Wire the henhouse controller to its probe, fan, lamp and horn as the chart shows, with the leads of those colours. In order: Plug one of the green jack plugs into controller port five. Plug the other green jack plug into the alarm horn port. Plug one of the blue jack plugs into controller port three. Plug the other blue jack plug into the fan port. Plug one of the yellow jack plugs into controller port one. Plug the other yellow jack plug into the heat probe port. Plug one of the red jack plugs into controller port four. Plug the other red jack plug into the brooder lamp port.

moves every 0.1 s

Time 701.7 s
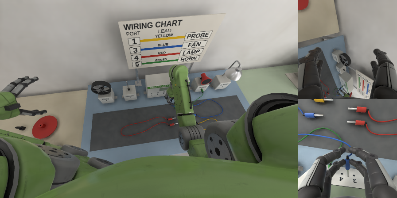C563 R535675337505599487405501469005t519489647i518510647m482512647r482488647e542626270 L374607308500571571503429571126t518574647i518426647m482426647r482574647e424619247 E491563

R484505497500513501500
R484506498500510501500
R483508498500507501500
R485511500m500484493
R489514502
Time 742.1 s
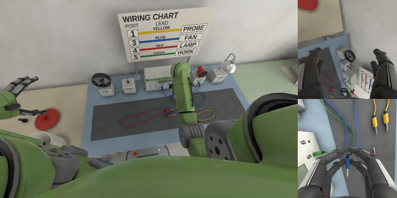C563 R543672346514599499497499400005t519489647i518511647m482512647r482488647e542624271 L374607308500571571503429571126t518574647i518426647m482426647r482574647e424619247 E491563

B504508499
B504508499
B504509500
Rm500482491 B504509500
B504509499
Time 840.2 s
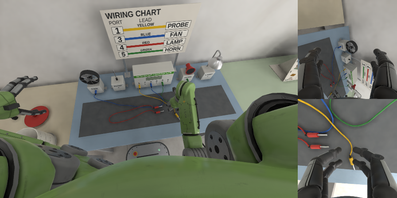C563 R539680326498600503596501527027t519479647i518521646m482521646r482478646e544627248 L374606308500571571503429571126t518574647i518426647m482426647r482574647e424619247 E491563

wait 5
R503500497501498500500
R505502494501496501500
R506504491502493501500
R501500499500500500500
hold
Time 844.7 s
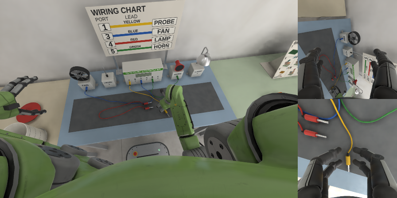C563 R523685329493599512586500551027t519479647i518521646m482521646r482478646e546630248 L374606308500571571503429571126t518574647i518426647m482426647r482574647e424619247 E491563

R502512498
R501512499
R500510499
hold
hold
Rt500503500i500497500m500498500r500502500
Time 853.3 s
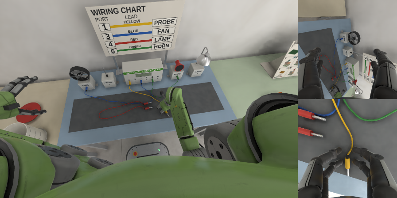C563 R524689329493599512586500552026t518479646i518521646m482522647r482479647e546631247 L374606308500571571503429571126t518574647i518426647m482426647r482574647e424619247 E491563

Rm500499500
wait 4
R500500499m500499500
hold
R500500499
hold
hold
hold
R500499499
hold
hold
Rr500501500
hold
hold
Rt500505500i500495500m500495500r500505500
Rt500510500i500490500r500505500
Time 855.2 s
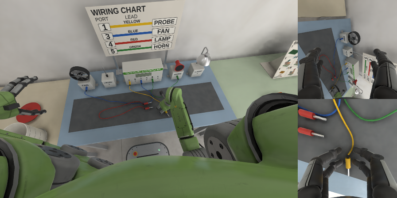C563 R523689329493599512586500552024t518480646i518520646m482520647r482480647e546631247 L374606308500571571503429571126t518574647i518426647m482426647r482574647e424619247 E491563

Rt500505500i500495500m500495500r500505500
Rt500505500i500495500m500495500r500505500
Rt500503500i500497500m500495500r500505500
Rt500503499i500496499m500496499r500504499
Rt500510496i500486494m500487494r500514494
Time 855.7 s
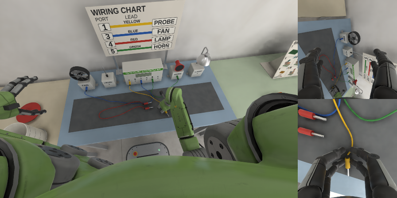C563 R523689329493599512586500552007t518489646i518512647m482513647r482486647e546631247 L374606308500571571503429571126t518574647i518426647m482426647r482574647e424619247 E491563

Rt500515493i500478489m500478489r500522489
Rt500512494i500482491m500480490r500520490
Rt500508496i500488494m500483492r500518492
Rt500506497i500490496m500485494r500516493
Rt500505498i500491496m500486494r500514494
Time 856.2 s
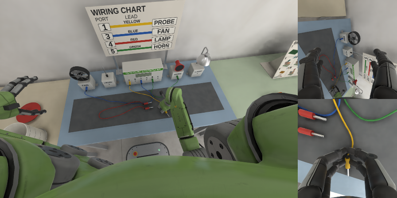C563 R523689329493599512586500552000t518494644i518505644m482512646r482488646e546631247 L374606308500571571503429571126t518574647i518426647m482426647r482574647e424619247 E491563

Ri500492497m500487495
R501498500t500504498i500493497m500488495r500512495
R501496500t500496502i500506503m500499501r500501501
R500493500
R499488500t500496502
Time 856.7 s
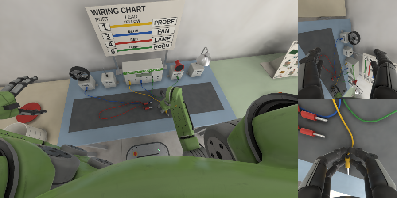C563 R523687329493599512586500552003t518490646i518509646m482513647r482487647e546631247 L374606308500571571503429571126t518574647i518426647m482426647r482574647e424619247 E491563

R499485502m500497500r500503500
R497484503500502500500r500504499
R496486504499506500500
R496488504499510499500m500496499
R497491503499512499500r500504498
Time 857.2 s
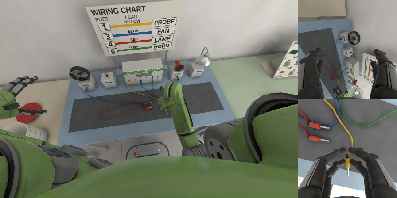C563 R521680331495599512590500543006t518489647i518511647m482513648r482487648e545629250 L374606308500571571503429571126t518574647i518426647m482426647r482574647e424619247 E491563

R497493502499514500500m500495498r500505498
R497494502499514500500
R497495502499515500500r500505498
R497495503499515500500m500495498
R498495503499515500500m500495497r500506498
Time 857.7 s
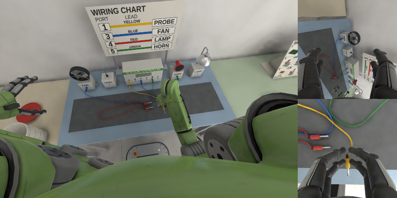C563 R519677332498599511598500518006t518489647i518511647m482512648r482488647e545629253 L374606308500571571503429571126t518574647i518426647m482426647r482574647e424619247 E491563

R497495503499514500500m500494497
R497496504499515500500
R496496504499515500500
R497497504499514500500r500507497
R497497504499513500500m500493497
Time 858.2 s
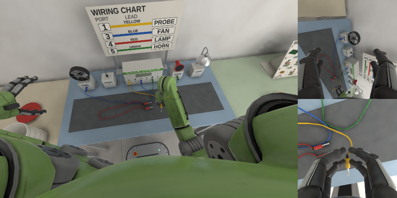C563 R518675335501600509600500492006t518489647i518511647m482512647r482488647e543629258 L374606308500571571503429571126t518574647i518426647m482426647r482574647e424619247 E491563

R497497503499513500500
R496497504499513500500r500507497
R496498504499513500500
R495498505499512501500r500508497
R494498505499511501500m500492497
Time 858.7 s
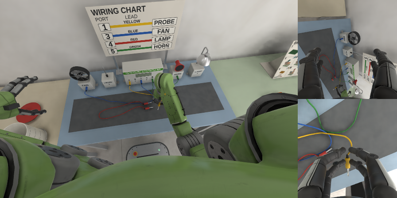C563 R515674337502600507595500469006t518489647i518511647m482512647r482488647e541629262 L374606308500571571503429571126t518574647i518426647m482426647r482574647e424619247 E491563

R496498505499508500500
hold
hold
Rr500509497
Rm500491497
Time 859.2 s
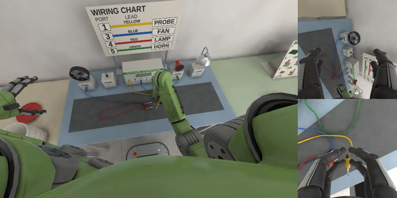C563 R514674338503600506593500465006t518489647i518511647m482512647r482488647e540629265 L374606308500571571503429571126t518574647i518426647m482426647r482574647e424619247 E491563

R500500499
B501504500
Rr500509496 B505514500
B509528501
Rm500490497 B512538501
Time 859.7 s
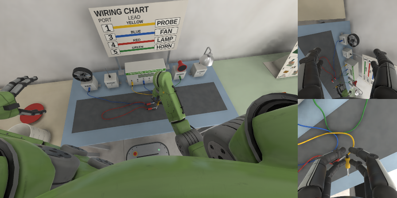C563 R512674338502600506594501465006t518489647i518511647m482512647r482488647e539629265 L373605308499571571504429571126t518574647i518426647m482426647r482574647e423619247 E491563

Rr500509496 B513542501
R496499500r500510496 B513540501
Rm500490496 B510531501
B506517500
hold
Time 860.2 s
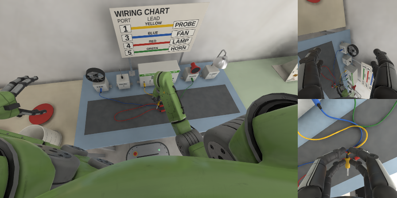C563 R516674338503600506593499465006t518489647i518511647m482512647r482488647e544629264 L376607308501571571503429571126t518574647i518426647m482426647r482574647e428618246 E491563

Rm500490496
hold
Rr500511496
Rm500489495
hold
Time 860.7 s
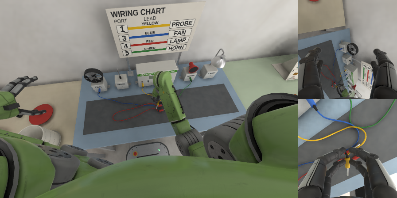C563 R514674338503600506594500465006t518489647i518511647m482511647r482488647e540629265 L374606308500571571503429571126t518574647i518426647m482426647r482574647e424619247 E491563

hold
hold
Rr500512495
hold
Rm500489495
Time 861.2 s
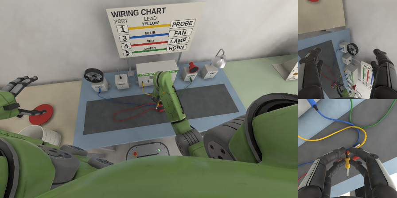C563 R514674338503600506594500465006t518489647i518511647m482511647r482488647e540629265 L374606308500571571503429571126t518574647i518426647m482426647r482574647e423619247 E491563

hold
R498499500500501500500
R492499501500505500500r500513495
R485498503499509500500
R482498504499512501500
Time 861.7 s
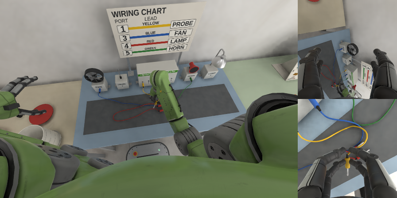C563 R509674339503600505590499457006t518489647i518511647m482512647r482488647e539629267 L374606308500571571503429571126t518574647i518426647m482426647r482574647e424619247 E491563

R481498504499513501500r500513494
R481498503499513501500
R482498503499513501500m500488495
R483499502499514501500
R483498503500515501500
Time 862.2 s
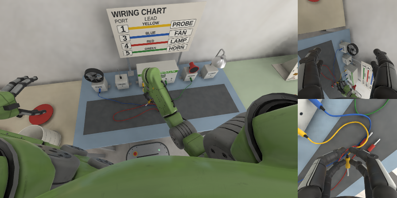C563 R500673341503600502577499436006t518489647i518511647m482512647r482489647e534628273 L374606308500571571503429571126t518574647i518426647m482426647r482574647e424619247 E491563

R483499503500516501500
R483499503500516501500
R483500502499516501500m500487494
R483499502500516501500
R483499502500516501500
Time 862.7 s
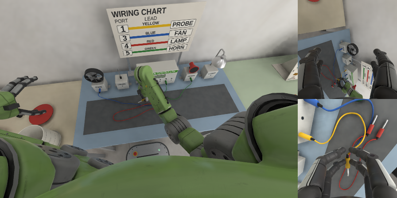C563 R491673342503600501557499418006t518489647i518511647m482512647r482489647e530628278 L374606308500571571503429571126t518574647i518426647m482426647r482574647e424619247 E491563

R484499502500517501500m500487494
R484499502500517501500
R484499502500517501500
R484499502500517501500
R484500502500518501500m500498500r500502500
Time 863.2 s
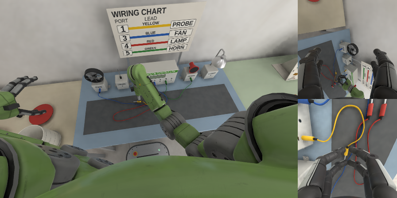C563 R481673344502600500527499404006t518489647i518511647m482506644r482494644e525628282 L374606308500571571503429571126t518574647i518426647m482426647r482574647e424619247 E491563

R485500501500518501500m500503502r500497502
R485500501500518500500m500504502r500496502
R486500501501518500500r500496501
R486500502501519500500m500503501
R486500501500519500500
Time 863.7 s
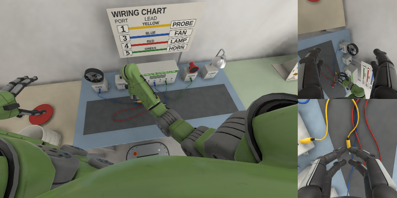C563 R473674345502600500493500400006t518489647i518511647m482510646r482490646e520628286 L374606308500571571503429571126t518574647i518426647m482426647r482574647e424619247 E491563

R486499501500518500500
R487500501500518500500
R488500501500518500500
R488500501500518500500
R488500501500518499500
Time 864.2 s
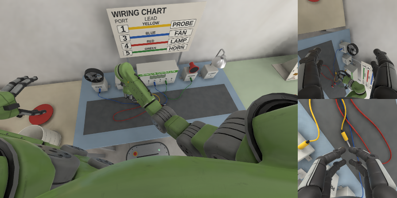C563 R466674346503600498461499408006t518489647i518511647m482511647r482489646e515626289 L374606308500571571503429571126t518574647i518426647m482426647r482574647e424619247 E491563

R488501501500518499500
R489501501500518499500
R489501502500518499500
R490500502499518499500
R491500502499517500500
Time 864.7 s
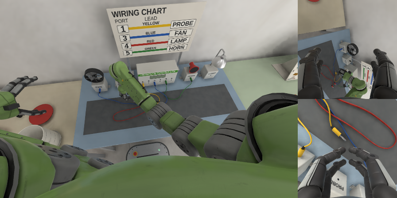C563 R460675347505600496434500425006t518489647i518511647m482511647r482489646e510623293 L374606308500571571503429571126t518574647i518426647m482426647r482574647e424619247 E491563

R491501502499517500500
R492502502499517499500
R492501501499516499500
R492501501499515499500
R492501502499516500500
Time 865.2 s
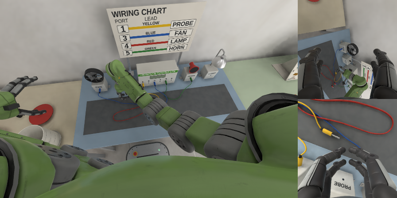C563 R456676348505600493416500445006t518489647i518511647m482511647r482489646e505620296 L374606308500571571503429571126t518574647i518426647m482426647r482574647e424619247 E491563

R493501502499516500500
R494502502499515499500
R494502501499514499500
R494502502498514500500
R495502503498514500500
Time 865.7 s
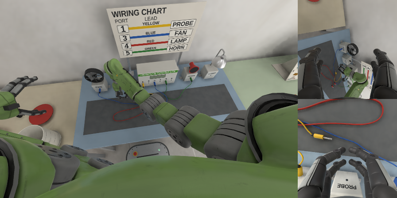C563 R451678349504599488404500473006t518489647i518511647m482511647r482489646e502617300 L374606308500571571503429571126t518574647i518426647m482426647r482574647e424619247 E491563

R495503504499513500500
R495505505499510500500
R495506506499507501500
R497504505500504501500
hold
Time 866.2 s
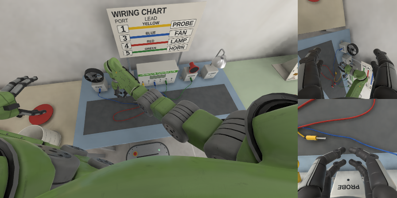C563 R449681352502599486401500486006t518489647i518511647m482511647r482489646e499612304 L374606308500571571503429571126t518574647i518426647m482426647r482574647e425619247 E491563

hold
hold
R501499499500500500500
hold
R502498497500498500500t500495500i500506500m500506500r500494500
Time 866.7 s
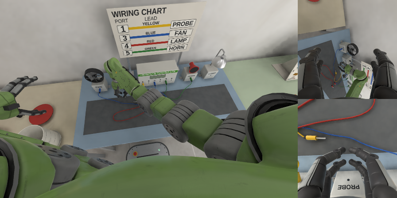C563 R449681352502599486401500486006t518489647i518511647m482511647r482489646e499612304 L374606308500571571503429571126t518574647i518426647m482426647r482574647e424619247 E491563

R505496494500494500500t500492500i500508500m500508500r500492500
R509495492500490500500
R511494491500488500500
R512495492500487500500
R513496493500485500500
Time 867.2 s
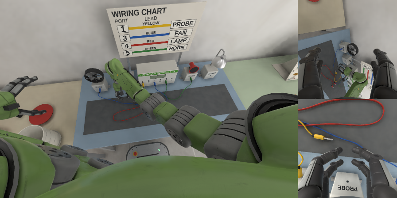C563 R453678349504599487406500467022t518481647i518519647m482519647r482481646e502616300 L374606308500571571503429571126t518574647i518426647m482426647r482574647e424619247 E491563

R514497494499484499500
R514497494499483499500
R514496494500482500500
R516497494500481500500
R516498494500481499500
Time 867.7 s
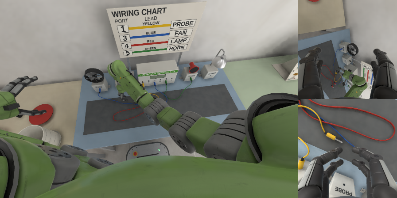C563 R460677346509599489421500439022t518481647i518519647m482519647r482481646e506620296 L374606308500571571503429571126t518574647i518426647m482426647r482574647e424619247 E491563

R516498495499481499500
R517498496499480499500
R517499496500480500500
R517500496500480500500
R517500497500480499500
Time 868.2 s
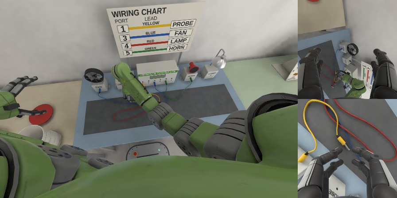C563 R468677345512599492444500417022t518481647i518519647m482519647r482481646e511623292 L374606308500571571503429571126t518574647i518426647m482426647r482574647e424619247 E491563

R517501497500480499500
R516502497499480500500
R516502498499481500500
R516502498500482499500
R516503498500483499500
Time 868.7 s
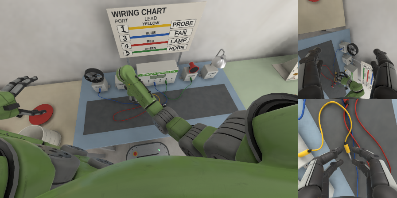C563 R476678344515599497480500402022t518481647i518519647m482519647r482481646e516626288 L374606308500571571503429571126t518574647i518426647m482426647r482574647e424619247 E491563

R515504499500484500500
R514504500500485500500
R514505499500486500500
R512506499500488500500
R511507499500491500500
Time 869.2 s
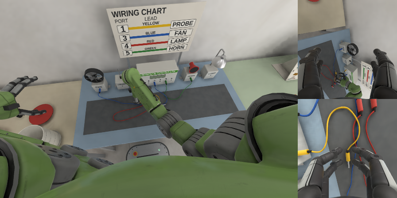C563 R483681344515599500504499400022t518481647i518519647m482519647r482481646e521628284 L374606308500571571503429571126t518574647i518426647m482426647r482574647e424619247 E491563

R509506500500494500500
R505503500
R502501499
hold
hold
R500503499
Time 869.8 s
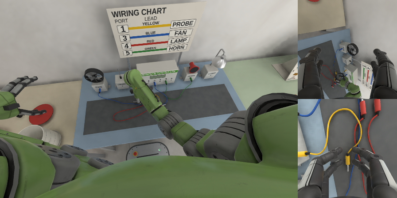C563 R484682344515599501508499400022t518481647i518519647m482519647r482481646e522629283 L374606308500571571503429571126t518574647i518426647m482426647r482574647e424619247 E491563

R499507499
R499511499
R499512499500499500500
R500512499
R501509499
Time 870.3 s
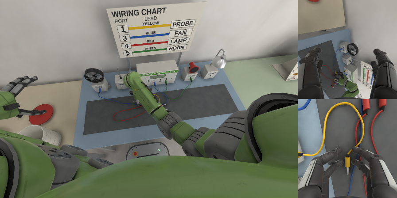C563 R483688344516599500509499400022t518481647i518519647m482519647r482481646e522630283 L374606308500571571503429571126t518574647i518426647m482426647r482574647e424619247 E491563

R501505500
hold
hold
hold
hold
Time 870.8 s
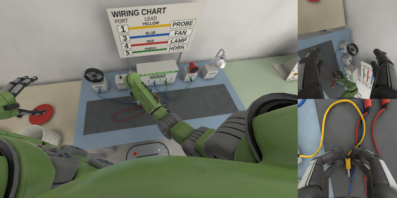C563 R483689344515599501509499400022t518481647i518519647m482519647r482481646e522631283 L374606308500571571503429571126t518574647i518426647m482426647r482574647e424619247 E491563

Rt500505500i500495500m500495500r500504500
hold
Rt500505500i500495500m500495500r500504500
R501500499t500505500i500495500m500495500r500504500
Rt500505500i500495500m500495500r500504500
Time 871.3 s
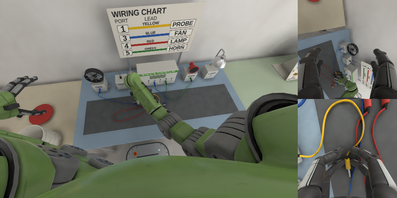C563 R483689344515599501509499400010t518488647i518513647m482514647r482486646e522631283 L374606308500571571503429571126t518574647i518426647m482426647r482574647e424619247 E491563

Rt500505500i500494500m500495500r500504500
Rt500505500i500494500m500497500r500499500
Rt500505500i500494500m500499500r500499500
Rt500505500i500494500m500499499
Rt500506500i500494499
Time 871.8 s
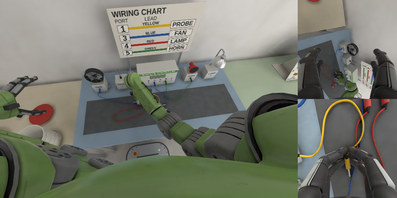C563 R483689344515599501509499400000t518494647i518507648m482514647r482485647e522631283 L374606308500571571503429571126t518574647i518426647m482426647r482574647e424619247 E491563

Rt500506499i500492499
Rt500505497i500492496m500492498r500507498
Rt500509495i500486493m500486495r500512496
Ri500485492r500513495
Ri500486494r500512496
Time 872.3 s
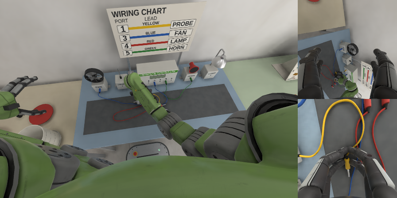C563 R483689344515599501509499400000t518495647i518506648m482511647r482487646e522631283 L374606308500571571503429571126t518574647i518426647m482426647r482574647e424619247 E491563

Ri500486494
R501499499
R501496499
R501493499
R501491499
R500490499
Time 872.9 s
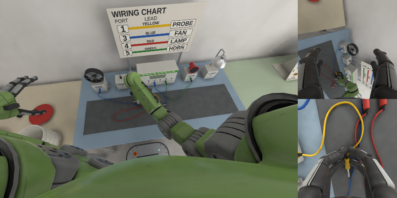C563 R484687344515599501509499400000t518495647i518506648m482511647r482487647e522630283 L374606308500571571503429571126t518574647i518426647m482426647r482574647e424619247 E491563

R499488499
R498487499
R497487499
R498490499
hold
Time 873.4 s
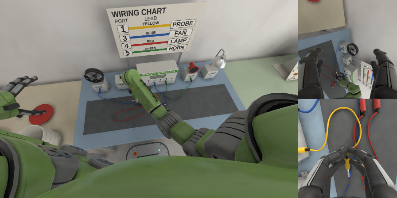C563 R482681344515599501509499400000t518495647i518506648m482511647r482487647e521628284 L374606308500571571503429571126t518574647i518426647m482426647r482574647e424619247 E491563

hold
hold
hold
R496497499500504500500
R491495499500507500500
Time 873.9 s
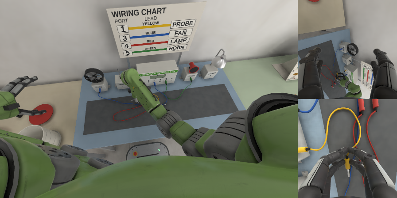C563 R481680344515599500505499400000t518495647i518506648m482511647r482487647e520628284 L374606308500571571503429571126t518574647i518426647m482426647r482574647e424619247 E491563

R487494499501510500500
R487495498500511500500
R487495498500512500500
R487496499500513500500
R486496499500514500500
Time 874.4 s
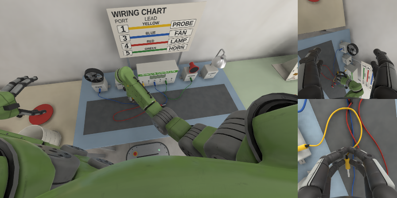C563 R474678343516599497484500401000t518495647i518506648m482511647r482487647e515626287 L374606308500571571503429571126t518574647i518426647m482426647r482574647e424619247 E491563

R486496500500515501500
R486497500500516501500
R486498500500516500500
R486498500501517500500
R487498500501517500500
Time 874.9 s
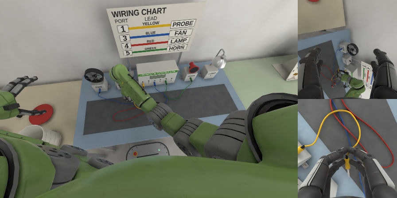C563 R466677343515599493456500410000t518495647i518506648m482511647r482487647e510623291 L374606308500571571503429571126t518574647i518426647m482426647r482574647e424619247 E491563

R487499500500518501500
R488499501500518501500
R488499502500518501500
R488499502500518500500
R489500502500518500500
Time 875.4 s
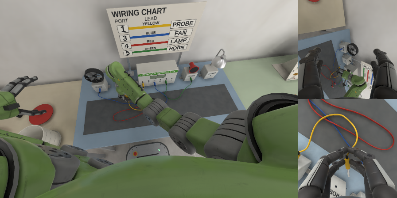C563 R459678344512599488429500429000t518495647i518506648m482511647r482487647e505620295 L374606308500571571503429571126t518574647i518426647m482426647r482574647e424619247 E491563

R489500503501518500500
R491500504501518501500
R491500504500518501500
R493501503500518501500
R493500504501517500500
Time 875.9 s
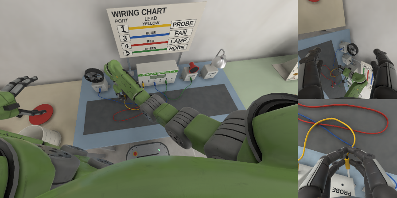C563 R453678346507599486410500456000t518495647i518506648m482511647r482487647e502617299 L374606308500571571503429571126t518574647i518426647m482426647r482574647e424619247 E491563

R494501503501516500500
R494500503500515501500
R496501504500514501500
R496501505500514501500
R497502504500513500500
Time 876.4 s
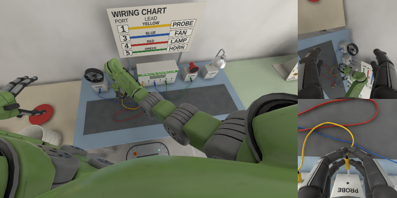C563 R450679349503599484402500481000t518495647i518506648m482511647r482487647e501615302 L374606308500571571503429571126t518574647i518426647m482426647r482574647e424619247 E491563

R497501504501511500500
R497501505501508500500
R497501506500506501500
R498500504
hold
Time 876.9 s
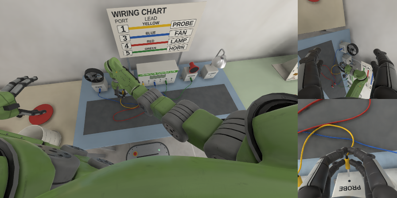C563 R448680351501599484400500492000t518495647i518506648m482511647r482487647e500612304 L374606308500571571503429571126t518574647i518426647m482426647r482574647e424619247 E491563

R501499500501500500500
hold
hold
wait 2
R501499500
R501498502
